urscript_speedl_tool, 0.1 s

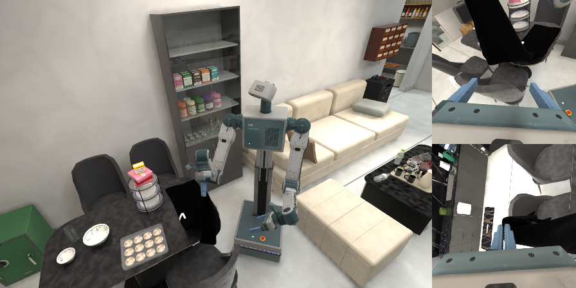R -132 860 828, -2 73 -69, -53 57 62, 3. L 141 1063 774, -79 56 23, 45 29 85, 110. Camera 2162, -4 55 83, 100 8 0

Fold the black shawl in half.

speedl(in_tool([-0.015, 0.030, -0.110, 0.26, 0.05, -0.01]), a=5) # right
rq_move(254) # right
speedl(in_tool([0.000, 0.000, 0.000, 0.00, 0.00, 0.00]), a=5) # left
rq_move(0) # left
